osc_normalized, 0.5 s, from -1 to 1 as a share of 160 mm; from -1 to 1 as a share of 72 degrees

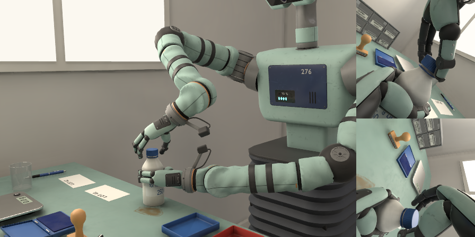R 529 -186 144, -20 -53 -83, 93 -36 0, 47, tips 13 9 104, 20 70 106, 5 68 105. L 521 -211 82, -12 -99 -7, -99 12 -1, 24, tips 16 -20 102, 18 -58 102, 3 -55 103. Camera 1099 522 365, -68 -72 -14, -72 69 -2

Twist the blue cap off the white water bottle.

[0.000, 0.000, 0.000, 0.000, 0.000, 0.000, 0.24, -0.003, 0.037, 0.000, 0.000, -0.054, 0.000, 0.000, -0.049, 0.000, 0.000, 0.000, 0.000, 0.000, 0.000, 0.000, 0.79, 0.000, 0.000, 0.000, 0.000, 0.000, 0.000, 0.000, 0.000, 0.000]
